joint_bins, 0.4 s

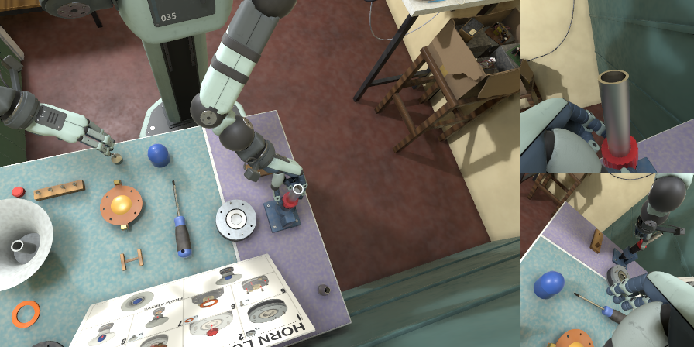R joints 155 2 -56 133 -65 -30 -82, 336 -283 199, 0 0 -100, 48 88 0, 81, tips 13 -10 103, 18 89 104, 3 89 105, -11 90 102. L joints 120 -19 37 86 73 0 105, 585 83 128, 66 -7 -75, -10 -100 0, 23, tips 13 -14 105, 12 -63 106, 5 -36 62, -8 -34 55. Torso joints 678. Base. Camera 713 -120 807, -28 22 -93, 38 92 10

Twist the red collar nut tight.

128 128 128 128 128 128 128 255 128 128 128 128 128 128 128 128 128 128 128 128 128 128 128 128 128 128 128 18 128 122 127 129 135 127 128 128 128 128 128 127 128 128 128 128
